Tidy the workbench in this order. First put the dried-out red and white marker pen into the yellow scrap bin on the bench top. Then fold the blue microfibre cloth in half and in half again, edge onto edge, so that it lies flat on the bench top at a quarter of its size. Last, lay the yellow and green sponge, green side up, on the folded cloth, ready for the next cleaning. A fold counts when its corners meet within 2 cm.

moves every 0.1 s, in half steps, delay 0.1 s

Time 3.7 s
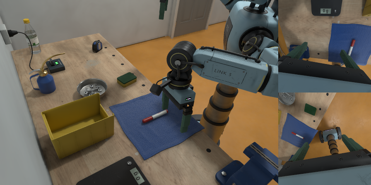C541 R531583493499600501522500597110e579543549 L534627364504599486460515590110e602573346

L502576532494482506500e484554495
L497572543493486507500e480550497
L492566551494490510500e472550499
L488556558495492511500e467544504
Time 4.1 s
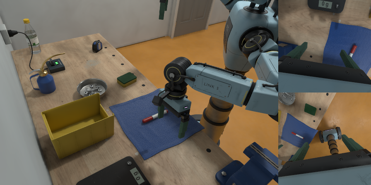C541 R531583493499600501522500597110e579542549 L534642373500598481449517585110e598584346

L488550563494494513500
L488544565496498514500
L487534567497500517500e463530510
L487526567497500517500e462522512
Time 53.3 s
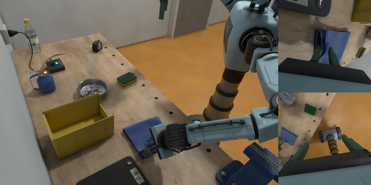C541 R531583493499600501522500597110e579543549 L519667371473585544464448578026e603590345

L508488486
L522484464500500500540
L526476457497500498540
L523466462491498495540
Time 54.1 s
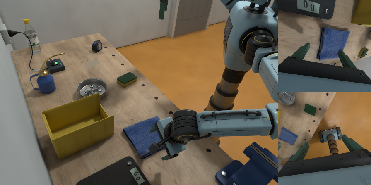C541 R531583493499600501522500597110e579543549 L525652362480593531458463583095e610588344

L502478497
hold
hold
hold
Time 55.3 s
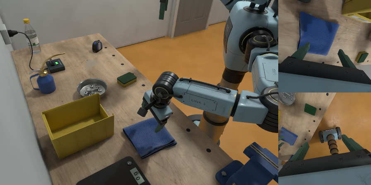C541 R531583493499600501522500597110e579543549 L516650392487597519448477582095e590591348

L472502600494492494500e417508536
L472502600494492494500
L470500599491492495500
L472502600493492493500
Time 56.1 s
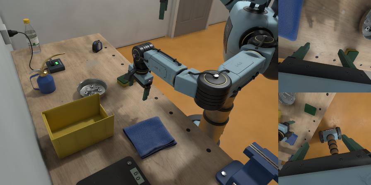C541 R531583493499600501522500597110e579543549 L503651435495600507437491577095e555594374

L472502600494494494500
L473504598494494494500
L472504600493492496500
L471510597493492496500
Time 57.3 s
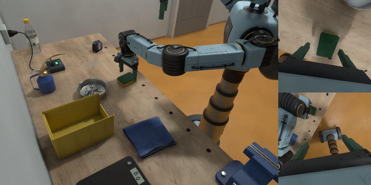C541 R531583493499600501522500597110e579543549 L492661475501600500431501573095e538599417

L499504502500500500495
L495518509500502500500
L493536515502504501500
L494546513
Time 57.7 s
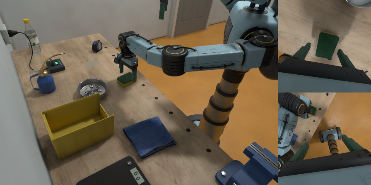C541 R531583493499600501522500597110e579543549 L491665477500600500432500574090e538601420

L499544506
L502528501
L500510500
hold
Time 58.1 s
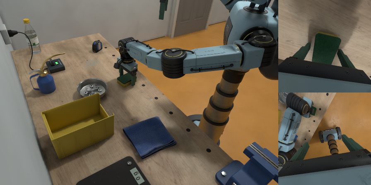C541 R531583493499600501522500597110e579543549 L491672478500600501433500574090e539604421

L500500500500502500460
L500500500500502500460
L500500500500500500460
L500498500500500500470
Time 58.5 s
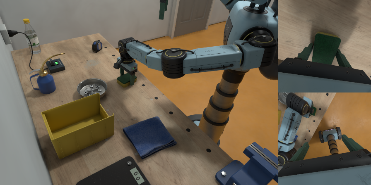C541 R531583493499600501522500597110e579543549 L491672478500600501433500574061e539604421

hold
L500500500
L500496500
L500476500
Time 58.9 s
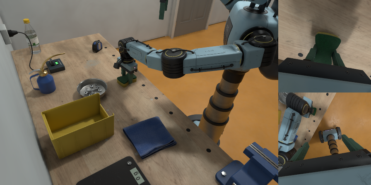C541 R531583493499600501522500597110e579543549 L491671478500600501433500575046e539604421

L500452500
L500446500
L500454500
L500474500
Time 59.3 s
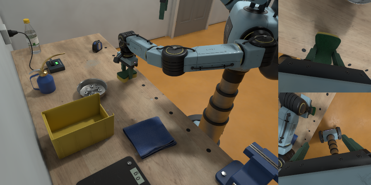C541 R531583493499600501522500597110e579543549 L491661478500600501433500575046e538600420

hold
hold
L506486475e501486472
L515472448499504502500e504480439
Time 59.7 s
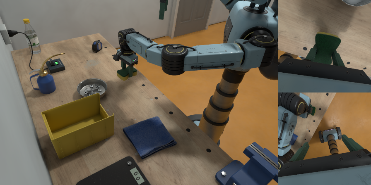C541 R531583493499600500522500597110e579542549 L492659476500600500433500575046e538598418

L524464423499506502500e511476413
L530468408500506500500
L532478398501506498500
L532490393499506497500
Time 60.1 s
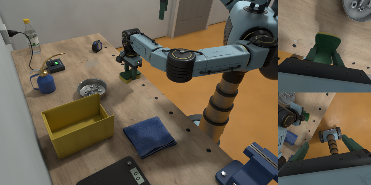C541 R531583493499600500522500597110e579543549 L497653457499600501437499577046e542594397

L533496392498506499500
L532498393500506500500
L532500393500506500500e556494412
L532502393498506499500e559488419
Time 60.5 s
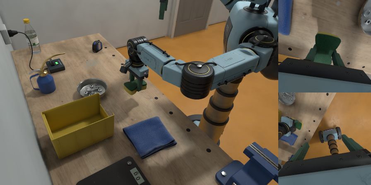C541 R531583493499600500522500597110e579542549 L504652434499600501440499580046e553594377

L534500394498506499500
L534500394
L532498393500504500500
L532500393498506499500
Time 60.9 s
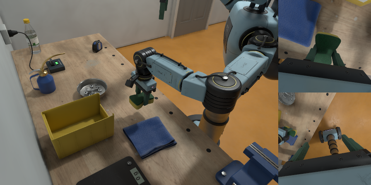C541 R531583493499600501522500597110e579543549 L512652411499600501443499582046e567592361

L532500393498506499500
L530502397500506500500
L528512405500506500500
L525528421
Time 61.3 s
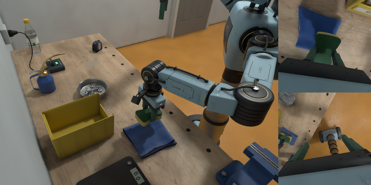C541 R531583493499600501522500597110e579543549 L518653389500600501447499585046e583591351

L515546453
L503558483
L498552499
L499538502
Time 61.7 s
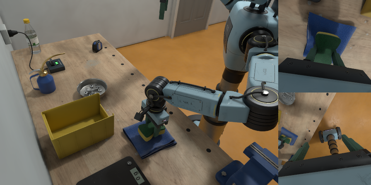C541 R531583493499600501522500597110e579543549 L520664383500600500448500585046e585593350

L500520500
hold
hold
hold
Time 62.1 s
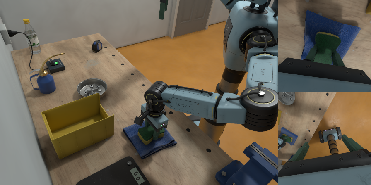C541 R531583493499600501522500597110e579543549 L520667383500600500447500585046e585593350

L500500500500500500539
hold
hold
hold
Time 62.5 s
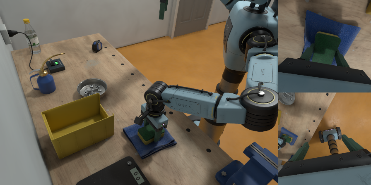C541 R531583493499600501522500597110e579543549 L520667383500600500448500585079e585593350

hold
hold
L500486500
L500464500
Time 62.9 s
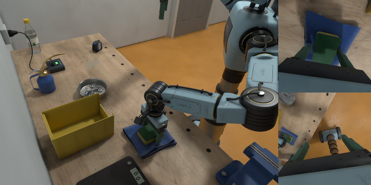C541 R531583493499600501522500597110e579543549 L520666383500600500448500585085e585593350

L502438501
L503416502
L509408505
L515410509
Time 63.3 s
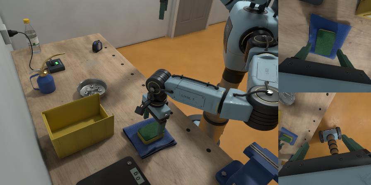C541 R531583493499600501522500597110e579543549 L521649384500600500447500585085e587590349

L519424511
L517444510
L512466507
hold
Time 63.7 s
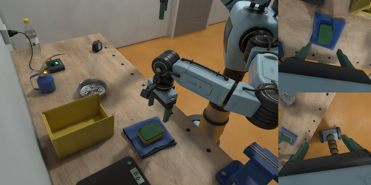C541 R531583493499600501522500597110e579543549 L525636386500600500447500585085e589589348

hold
hold
hold
L500500500
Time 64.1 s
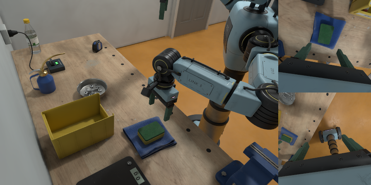C541 R531583493499600501522500597110e579543549 L525636386500600500447500585085e589589348

hold
hold
hold
hold
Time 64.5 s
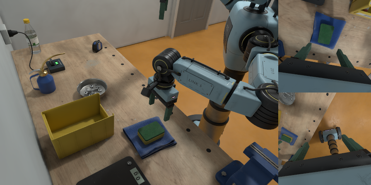C541 R531583493499600501522500597110e579543549 L525636386500600500447500585085e589589348

hold
hold
hold
hold
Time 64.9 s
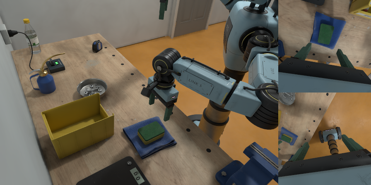C541 R531583493499600501522500597110e579543549 L525636386500600500447500585085e589589348

hold
hold
hold
hold
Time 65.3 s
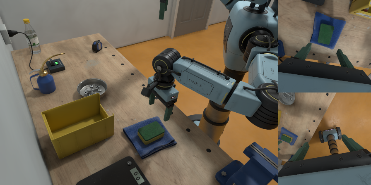C541 R531583493499600501522500597110e579543549 L525636386500600500447500585085e589589348

done
